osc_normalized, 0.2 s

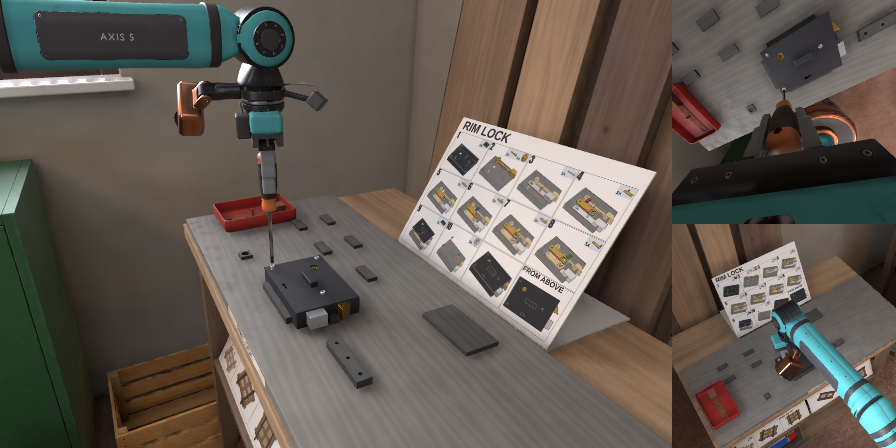R 666 33 215, 0 0 -100, -21 -98 0, 33. Camera 464 -708 478, 37 84 -41, 92 -40 0

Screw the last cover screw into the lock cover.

[-0.002, -0.005, -0.021, 0.000, 0.000, 0.000, 0.58]
